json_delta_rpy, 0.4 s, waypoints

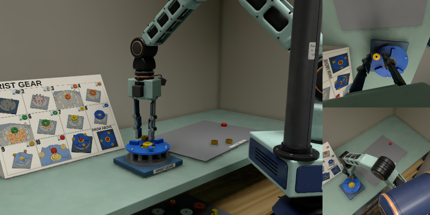R 372 415 89, 0 0 -100, -58 -81 0, 37. Base. Camera -691 492 386, 97 -12 -19, -12 -99 0

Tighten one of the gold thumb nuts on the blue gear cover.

{"arm": {"position": {"x": -0.9, "y": 0.5, "z": -0.1}, "rotation": {"roll": 0.0, "pitch": 0.0, "yaw": 49.5}}, "base": {"forward": -0.2, "left": 0.0, "turn_left": 0.0}}
